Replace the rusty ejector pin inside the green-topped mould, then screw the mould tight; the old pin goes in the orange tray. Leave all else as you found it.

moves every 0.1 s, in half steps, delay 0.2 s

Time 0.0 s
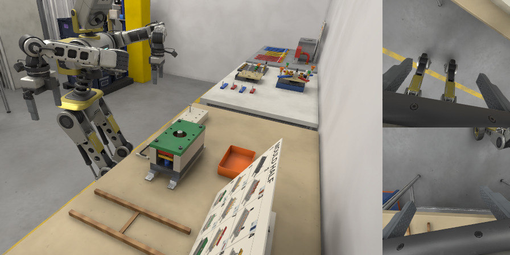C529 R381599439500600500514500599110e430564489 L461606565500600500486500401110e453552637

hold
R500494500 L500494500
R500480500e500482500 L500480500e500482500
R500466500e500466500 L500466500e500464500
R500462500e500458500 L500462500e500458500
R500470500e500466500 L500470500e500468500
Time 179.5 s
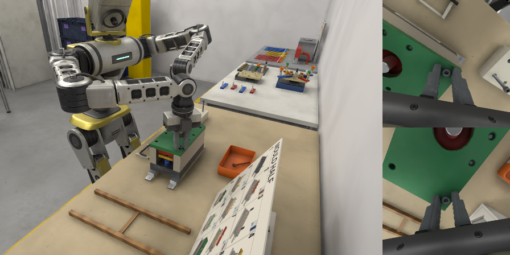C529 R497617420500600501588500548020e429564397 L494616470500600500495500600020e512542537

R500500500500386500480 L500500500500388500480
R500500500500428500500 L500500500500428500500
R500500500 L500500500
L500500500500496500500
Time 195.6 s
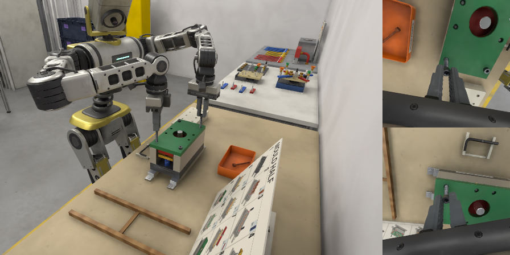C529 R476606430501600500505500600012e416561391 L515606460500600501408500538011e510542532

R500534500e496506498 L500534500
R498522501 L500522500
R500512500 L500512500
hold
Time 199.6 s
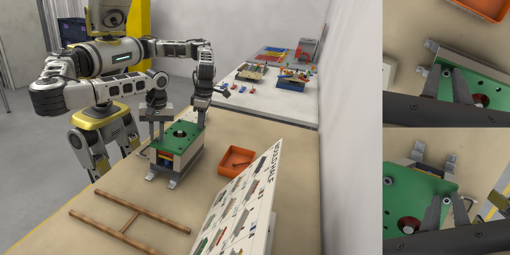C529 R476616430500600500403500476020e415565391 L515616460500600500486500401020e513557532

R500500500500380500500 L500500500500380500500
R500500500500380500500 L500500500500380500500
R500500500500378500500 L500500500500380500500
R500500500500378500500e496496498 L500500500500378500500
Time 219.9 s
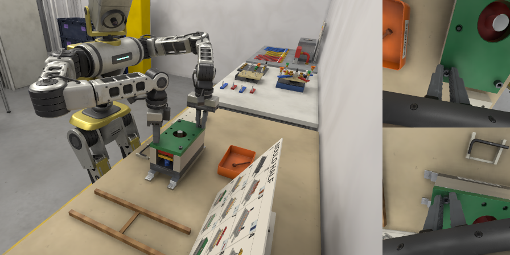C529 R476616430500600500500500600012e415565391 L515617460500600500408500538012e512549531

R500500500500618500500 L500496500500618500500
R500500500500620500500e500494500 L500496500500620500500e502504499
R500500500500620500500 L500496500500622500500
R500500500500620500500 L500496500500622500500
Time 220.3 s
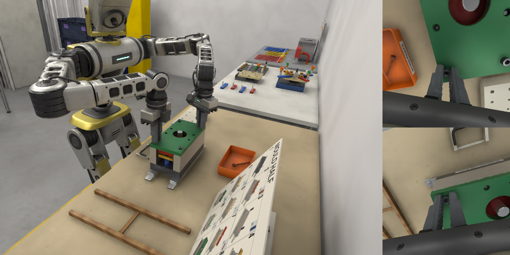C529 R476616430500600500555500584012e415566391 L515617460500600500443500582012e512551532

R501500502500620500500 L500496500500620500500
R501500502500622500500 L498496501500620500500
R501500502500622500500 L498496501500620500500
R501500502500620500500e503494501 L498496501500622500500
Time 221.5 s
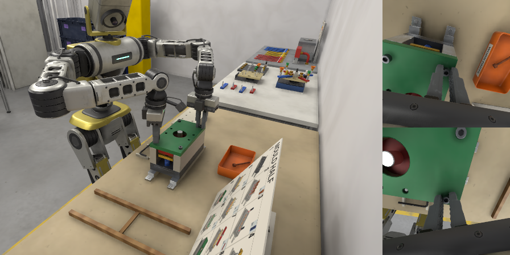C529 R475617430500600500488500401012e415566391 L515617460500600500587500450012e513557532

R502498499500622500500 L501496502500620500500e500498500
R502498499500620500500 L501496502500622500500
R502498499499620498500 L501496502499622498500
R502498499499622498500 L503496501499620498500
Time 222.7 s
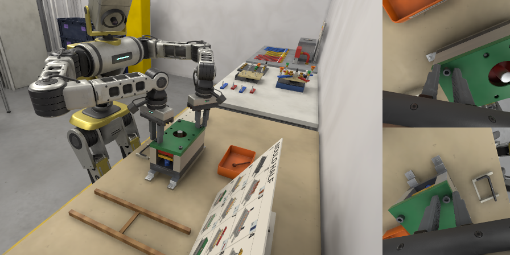C529 R476616430500600500421500562022e415565391 L515616460500600500413500451021e514559532

hold
hold
hold
L498502501
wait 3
R500498500500484500500 L500494500
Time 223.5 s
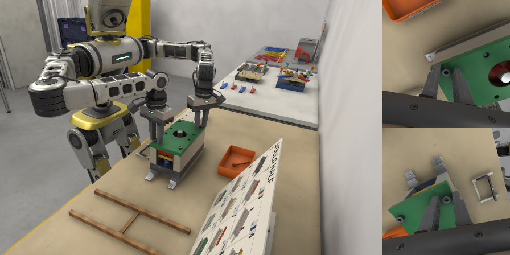C529 R476616430500600500421500562022e415565391 L515617460500600500413500451021e514559532

R500494500500464500500 L500486500
R500488500500440500500 L501474502
R500484500500420500500 L501466509500496500500
R501482502500410500500 L500466523500480500500
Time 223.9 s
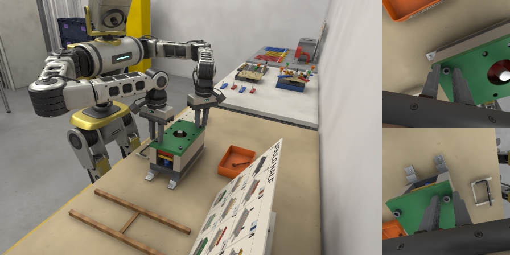C529 R476616430500600500411500546022e415565391 L515615460500600500413500451021e514559532

R502482503500406500500 L500474539500462500500
R501486506500408500500e500488500 L501482557500446500500
R500488507500410500503 L499488567500438500500e516482567
R501490513498412501500 L500490572500436500500
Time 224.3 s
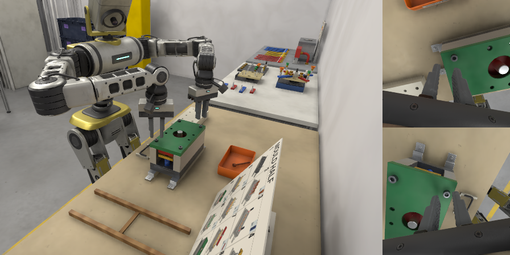C529 R476612430500600500402500481022e415564391 L515608467500600500424500435021e515555537

R502490520499410498493 L500490572500436500500
R502494524500408500500 L501490573501434502500
R501496525500408500500 L501490573501434502500
R502496527500406500500 L500490572500434500500
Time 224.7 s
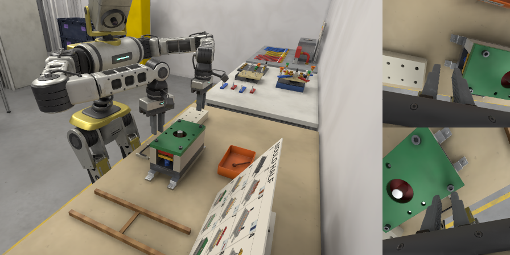C529 R476610434501600500434500425018e417562392 L515606482500600499463500407021e518552553

R502496527500406500496 L500490572502436499500
R502496527500406500500 L499490570503438501500
R502498527500408500500 L499490567501440502500
R502498527500414500500e515498505 L501492557500448500500
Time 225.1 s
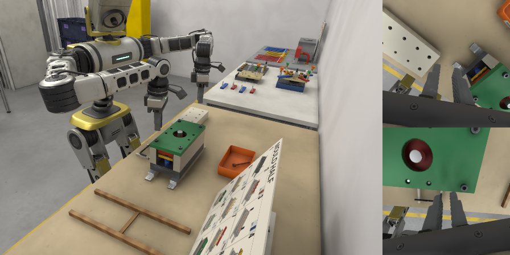C529 R476609439500600500498500400014e421563393 L514604498501600500511500401021e517551568

R502498524500422500500e516492507 L501494546500458500500
R500498516500444500500e509496504 L499496531501472502500
R501498509500466500503 L498498517501484502500
R500498504500484500500 L500498507
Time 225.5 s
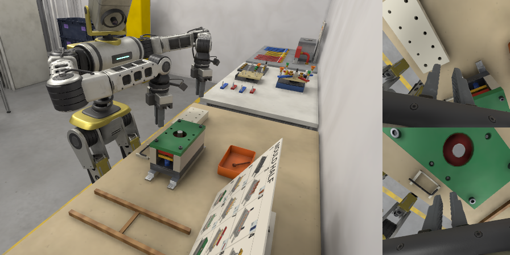C529 R476608445500600500556500417014e424562395 L514602509500600500545500411021e515551581

R500500500500494500496 L501498502500498500500
R500500500
hold
R500500500
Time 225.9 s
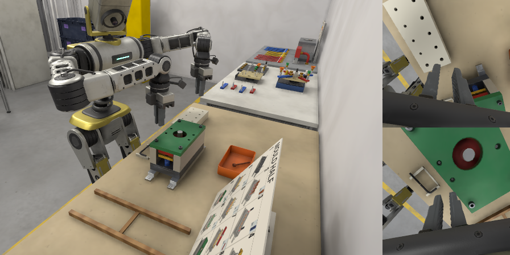C529 R476608446500600500565500424012e425562395 L514602511500600500549500413021e514551583

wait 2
B495500500
B483500500
B470500500
B464500500
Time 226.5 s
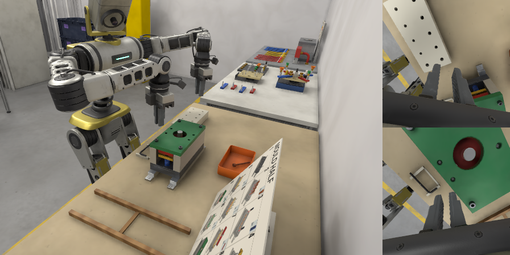C529 R476609446500600500565500424012e425562396 L513602511499600500549500413021e514551583

B469500501
B484500501
hold
hold
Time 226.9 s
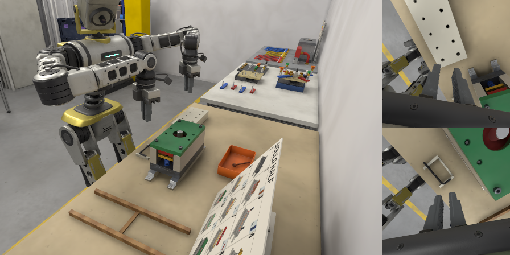C529 R463608453500600500565500424012e413562402 L500602518500600500549500413021e502551589

hold
hold
hold
hold
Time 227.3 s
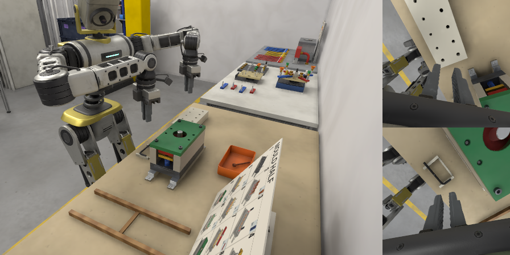C529 R464608453500600500565500424012e413562402 L501602518500600500550500413021e501551590

R498504501501490502500
R495508503502474503500
R494514506505452504500
R491520508507432508500
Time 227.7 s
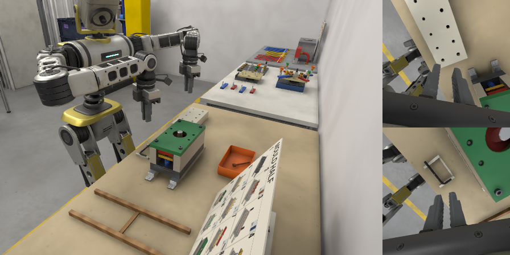C529 R463609453499600501569501427012e413563402 L501602518500600500550500413021e501551590

R487524510506418510500
R486528508505410513500
R485528506502406515500
R485528506499406514500
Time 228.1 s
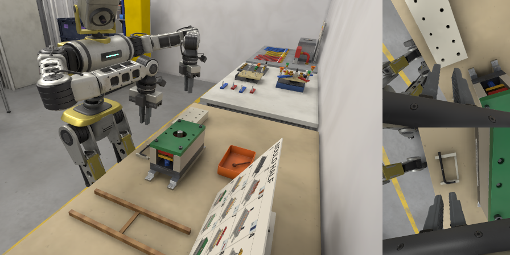C529 R461613454492600502596508472012e414565403 L501602518500600500550500413021e501551590

R487528505498406513500e524500514
R489528504495406512500e528478516
R490526503493406511500e529478518
R490526503490406510500
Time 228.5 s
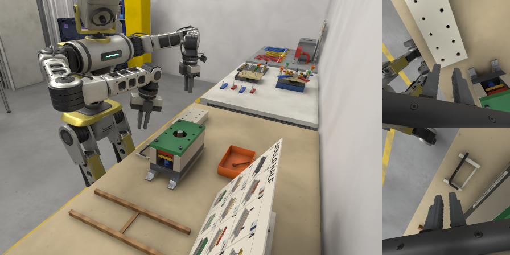C529 R458619455483598492590519539012e419568406 L501602518500600500550500413021e501551590

R492526502490408510500e526484517
R492526502489408509500e521476516
R495526503489406504500e518482515
R496526505488406503500
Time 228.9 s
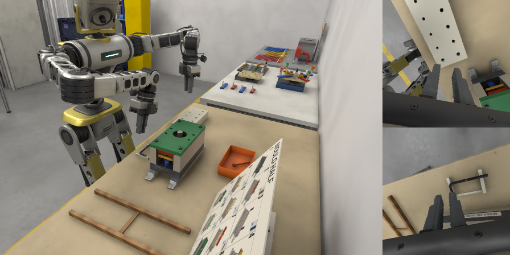C529 R456625456487596474543529586012e424564409 L501602518500600500550500413021e501551590

R500524507486406499500
R498530508486408499500
R501526509488408495500
R500526512489408493500
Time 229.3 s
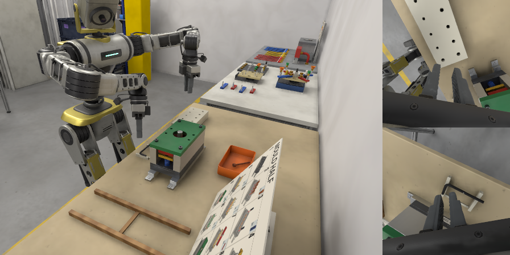C529 R455631457510592462478539589012e427561412 L501602518500600500549500413021e501550590

R500524512491414492500
R498520513493424492500
R499514510494444494500
R500508507497464495500
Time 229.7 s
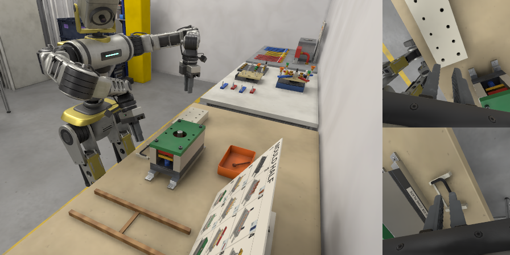C529 R455637459537588471431547555012e425561410 L501602518500600500550500413021e501550590

R500504504499482498500
hold
hold
R505508497
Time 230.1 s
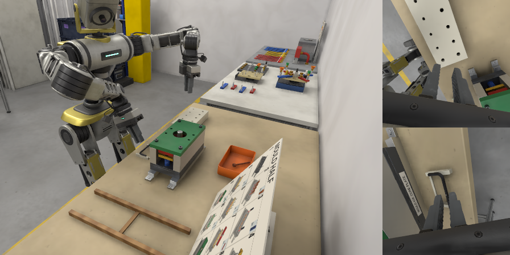C529 R455638461545587479421550536012e422560408 L501602518500600500550500413021e501550590

R508514493502502499500
R511522491
R515526489
R514528492
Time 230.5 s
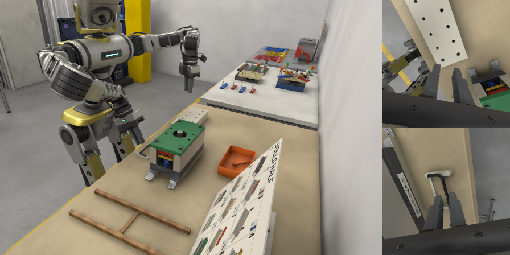C529 R456640460545587479422550537012e422560408 L501602518500600500550500413021e501550590

R513524495
R510520497
R507514496
R505508497
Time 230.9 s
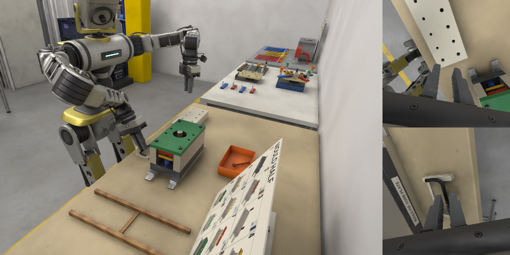C529 R459646459545587479422550537012e422563408 L501602518500600500550500413021e501550590

hold
hold
R500502500500500500488
hold
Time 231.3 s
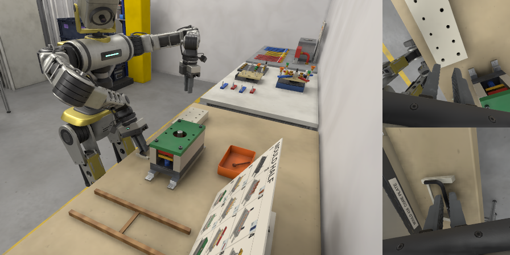C529 R460647458545587479422550537012e422564408 L501602518500600500550500413021e501550590

hold
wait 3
R500490500
R500476500
R502460499502504503500
